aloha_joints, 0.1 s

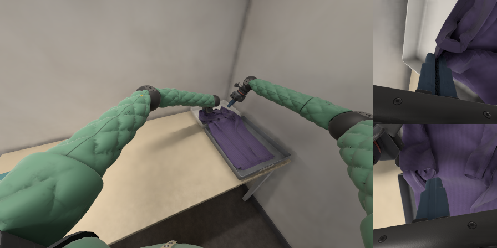R joints 80 35 -84 67 106 -71 -8, 994 -207 193, 3 45 -89, 57 -74 -36, 0. L joints 85 5 -112 55 54 -66 7, 1072 -20 92, 58 31 -75, -66 -36 -66, 3. Torso joints 749. Base. Camera 153 7 715, 74 10 -66, 13 -99 0
[1.484, 0.080, -1.961, 0.964, 0.937, -1.152, 0.123, 0.03, 1.403, 0.615, -1.474, 1.162, 1.842, -1.248, -0.137, 0.00, 0.749, 0.000, 0.000, 0.000]

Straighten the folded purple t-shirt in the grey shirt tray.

[1.484, 0.080, -1.961, 0.964, 0.936, -1.151, 0.124, 0.01, 1.410, 0.608, -1.506, 1.159, 1.779, -1.241, -0.135, 0.21, 0.749, 0.000, 0.000, 0.000]
